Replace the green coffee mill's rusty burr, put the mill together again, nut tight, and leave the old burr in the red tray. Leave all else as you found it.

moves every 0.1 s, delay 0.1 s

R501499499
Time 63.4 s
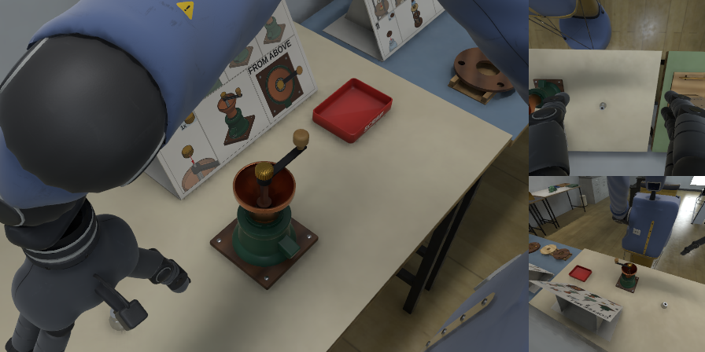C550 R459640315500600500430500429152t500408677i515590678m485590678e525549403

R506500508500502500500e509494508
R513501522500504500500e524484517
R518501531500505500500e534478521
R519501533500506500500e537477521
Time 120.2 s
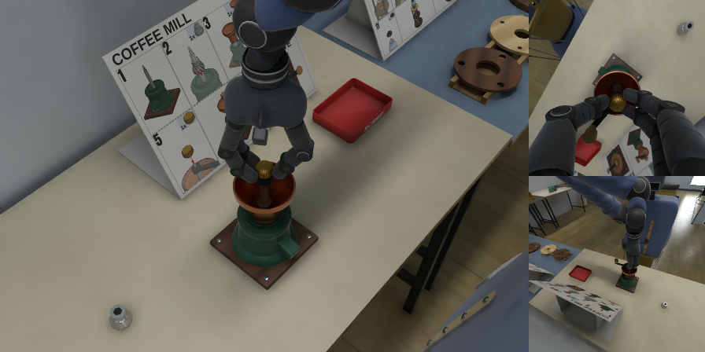C550 R499665394500600500401500515020t500476677i515518678m485519679e581552463

Ri500495500
Rt500505499i500497499m500494499
Rt500513495i500492496m500487496
Rt500517493i500488494m500484494
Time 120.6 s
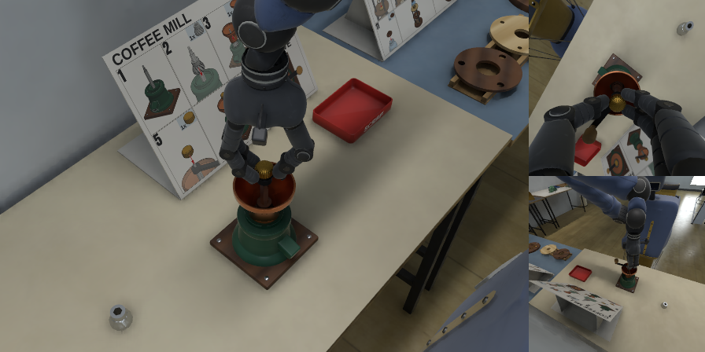C550 R499665394500600500401500515019t500476677i515516679m485519678e581552463

Rm500486495
Rt500516494i500489496m500486495
hold
hold
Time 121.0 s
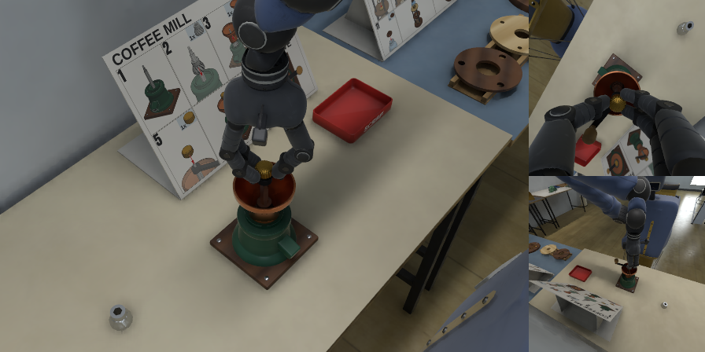C550 R499665394500600500401500515015t500478676i515515677m485518678e581552463

hold
R500498498500484500500
R500498498500468500500e503496497
R500497498501462500500t500517493i500488495m500485494
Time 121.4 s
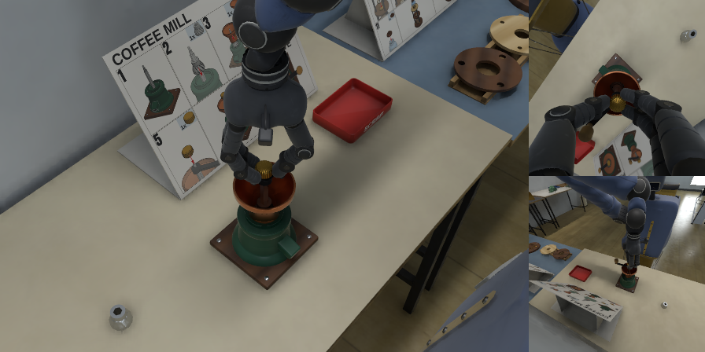C550 R499665394500600500400500499015t500478676i515515677m485518678e581552463

R500497498501462500500t500519492i500487494m500483493
R500498498500463500500t500522491i500485494m500481493e504496498
R500497499500463500500t500523490i500485493m500480492
R500497499500463500500
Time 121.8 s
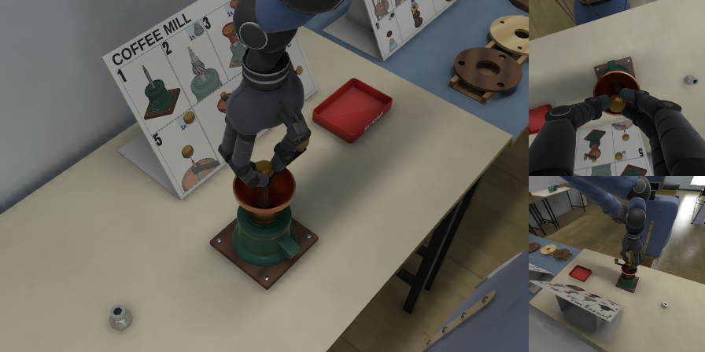C550 R500665394500600500417500444015t500478676i515514677m485517678e582549461

R500497499500463500500m500481492e504496497
R500497499500462500500
R500496498500463500500
R500496499500463500500e504494495
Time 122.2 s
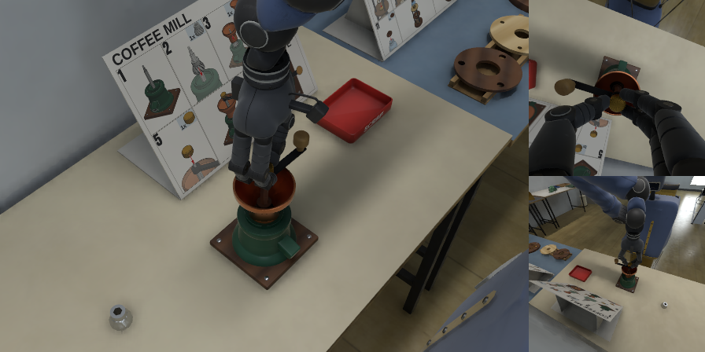C550 R500665394500600500460500408015t500478676i515514677m485517678e583547460

R500496499501463500500e504492494
R499496498501462500500e503494495
R499496498500462500500e504495496
R499495498500463500500e504495496
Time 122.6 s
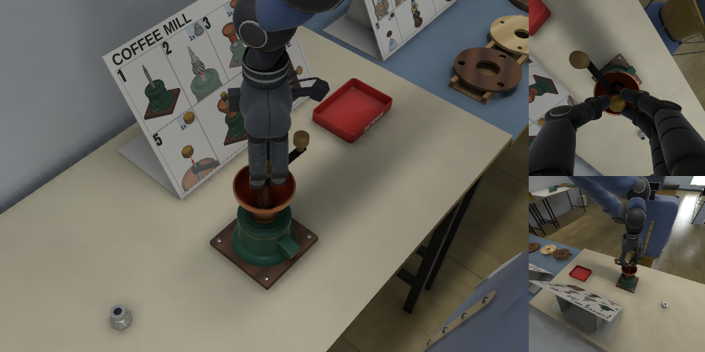C550 R500665394500600500517500401015t500478676i515514677m485517678e584545458

R499495498500463500500e503495496
R499495498500463500500e504495496
R499497498501463500500e503495496
R499498498501463500500
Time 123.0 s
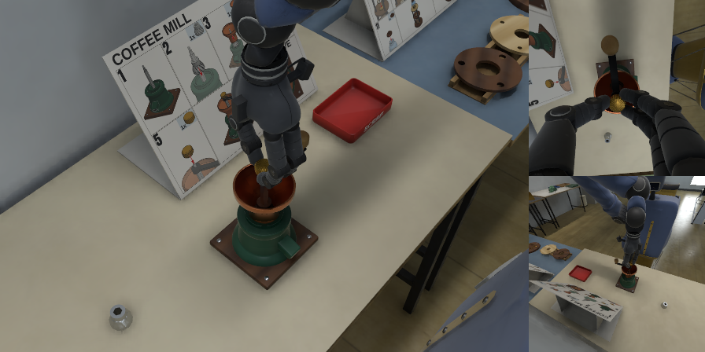C550 R499664394500600500567500426014t500479676i515514677m485517678e586542455

R499498498500465500500e503496497
R500499498500478500500
R500499498
hold
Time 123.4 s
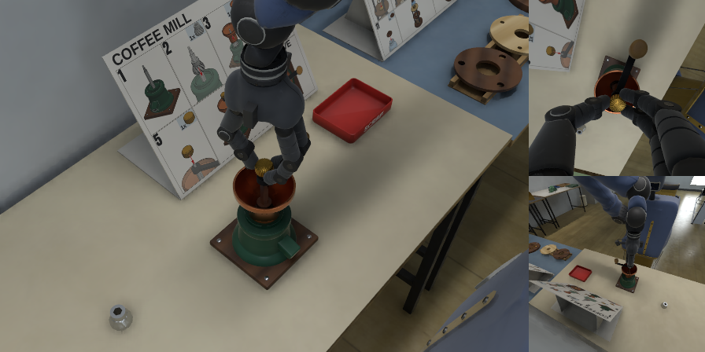C550 R499663394500600500591500459014t500479676i515514677m485517678e586540453

hold
R500496498
R500493498
R501490498
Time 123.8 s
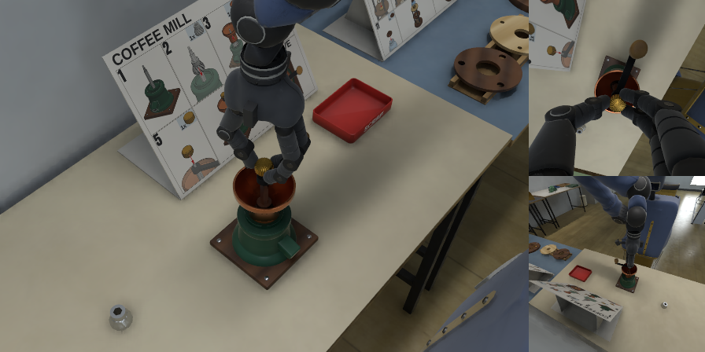C550 R499663394500600500591500459014t500479676i515514677m485517678e586540453

R501489499
R500486499
R499484497500500500500
R497485492
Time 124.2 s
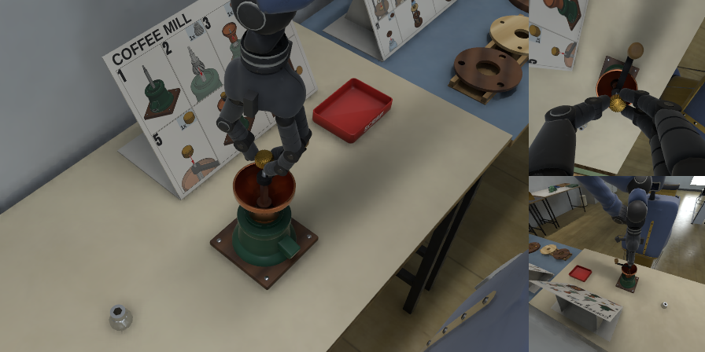C550 R499658394500600500591500458014t500479676i515514677m485517678e589538452

R494488488i500486495e497494492
R491494483500498500500e490495490
R489500479500495500500e485498491
R488503478500491500500e481499490
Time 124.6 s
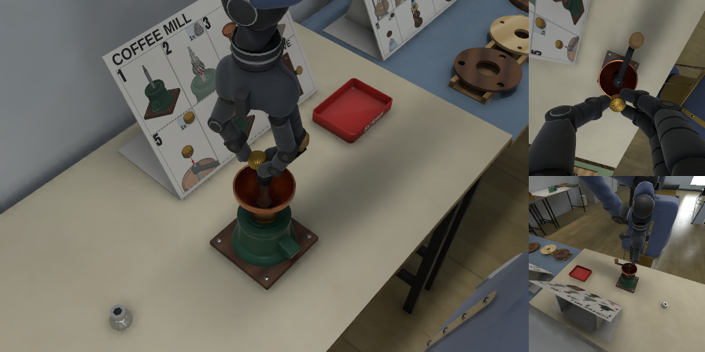C550 R496654388500600500592500461014t500479676i515514677m485517678e587536448

R487503477500487500500
R486503474500485500500
R485504472500484500500
R484505471500483500500
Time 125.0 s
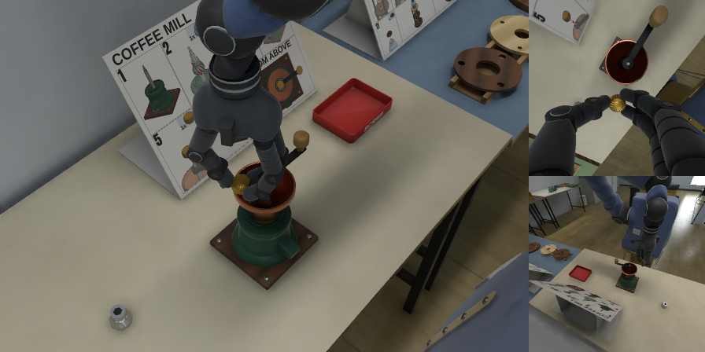C550 R490656378500600500598500480014t500479676i515514677m485517678e577534442

R484507470499482501500e477499483
R484510471499482501500
R486513473500482501500
R488518476500482500500
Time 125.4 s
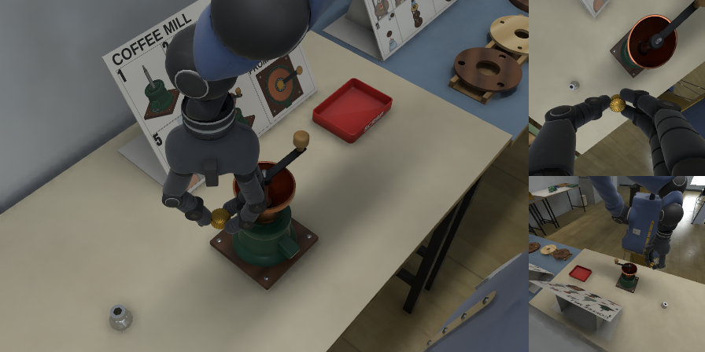C550 R484659367500600500600500504014t500479676i515514677m485517678e566534433

R490522479500482500500
R493527485499482501500
R495531490499482501500e480512497
R497533495500482501500e481512497
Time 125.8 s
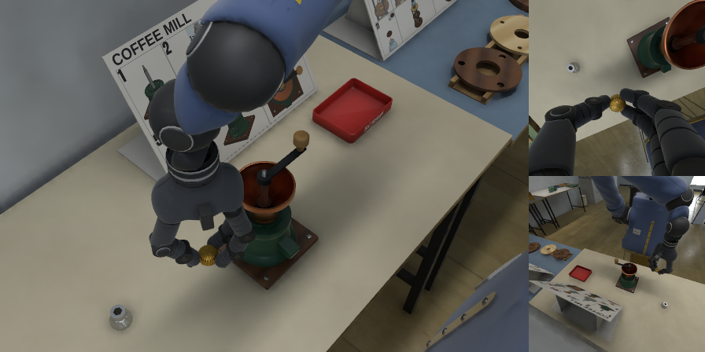C550 R479669359500600500595499531014t500479676i515514677m485517678e555537428

R499533497500482500500e481512499
R501532498500483500500e483513501
R501530499500484501500e485512501
R501528499500485501500e485512500
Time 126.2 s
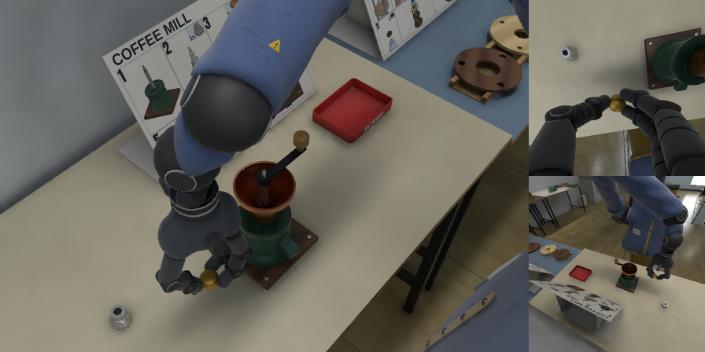C550 R479686358500600500581500558014t500479676i515514677m485517678e546542426

R501526498500486500500e484512500
R501524498500491500500e485512501
R500522498e486513501
R500521499e487513502
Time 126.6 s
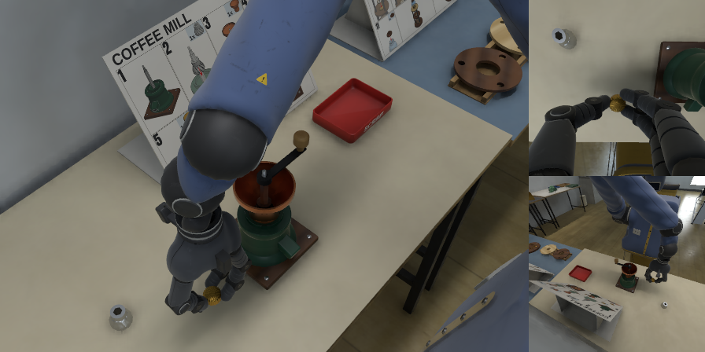C550 R479698357500600500570500571014t500479676i515514677m485517678e540547425

R501519499
R501517499
R500515499
R499511499
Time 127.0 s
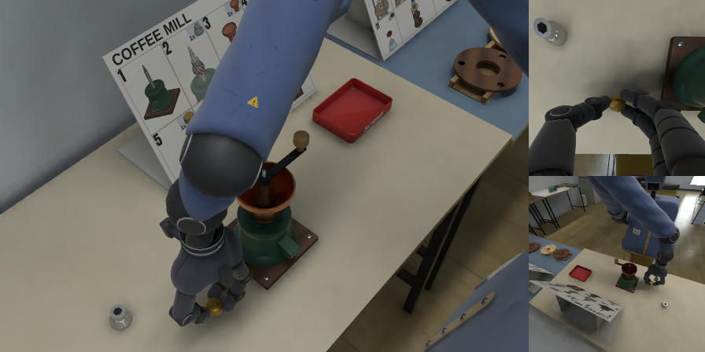C550 R479707358500600500570500571014t500479676i515514677m485517678e534552426

R500509499
R500505499
hold
hold
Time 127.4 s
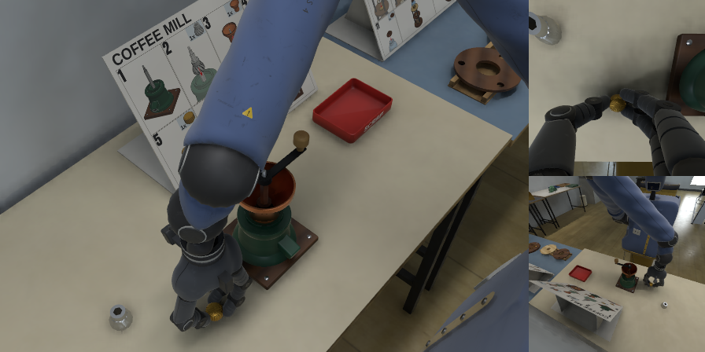C550 R479710358500600500571500571014t500479676i515514677m485517678e531555426

R500500499
R500502499500499500500
R500502499
R500502499
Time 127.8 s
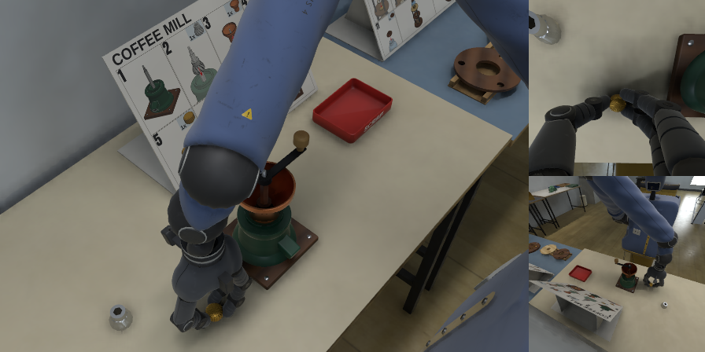C550 R479711358500600500570500571014t500479676i515514677m485517678e531556426

R500502499
R500502498
hold
hold
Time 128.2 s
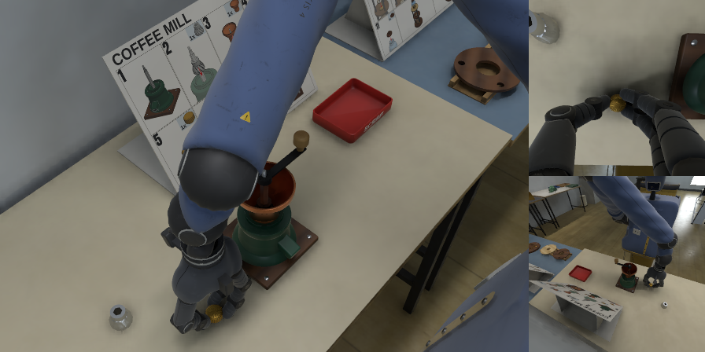C550 R479712357500600500570500571014t500479676i515514677m485517678e530556426

R500499499
hold
hold
R500500499
